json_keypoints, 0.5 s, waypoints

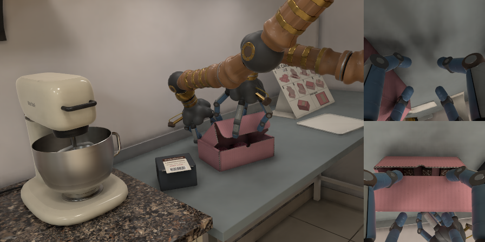R 618 77 1012, 31 -9 -95, 84 49 23, 123, tips 0 -72 178, 72 0 179, 0 71 179, -71 0 179. L 811 37 917, 0 -50 -87, 96 25 -14, 79, tips 0 50 179, 49 0 179, 0 -49 178, -49 0 179. Base. Camera -85 955 1351, 73 -63 -27, -67 -74 -8
{"right": {"points": [580.8, 87.7, 1125.7, 557.3, 41.7, 995.8, 678.3, 111.4, 1028.3], "thumb": [0.0, -71.8, 178.5], "index": [72.3, -0.4, 179.3], "middle": [-0.2, 71.2, 178.5], "ring": [-71.4, -0.4, 178.7]}, "left": {"points": [810.7, 97.0, 1021.2, 858.5, 49.4, 910.3, 763.7, 24.9, 924.1], "thumb": [0.0, 49.5, 178.7], "index": [49.3, 0.3, 178.8], "middle": [-0.3, -48.9, 178.4], "ring": [-49.3, 0.1, 178.5]}, "base": [0.0, 0.0, 0.000]}

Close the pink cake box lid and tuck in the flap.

{"right": {"points": [583.6, 86.7, 1122.6, 561.4, 41.0, 992.7, 681.1, 110.0, 1025.7], "thumb": [0.0, -69.6, 179.5], "index": [70.6, 2.3, 178.4], "middle": [-0.2, 71.5, 178.5], "ring": [-71.2, -0.4, 178.9]}, "left": {"points": [809.9, 97.0, 1021.0, 859.3, 49.6, 910.1, 761.7, 24.5, 923.9], "thumb": [0.0, 49.4, 178.7], "middle": [1.0, -51.8, 178.8], "ring": [-48.9, 0.1, 178.5]}, "base": [-0.2, 0.0, 0.000]}
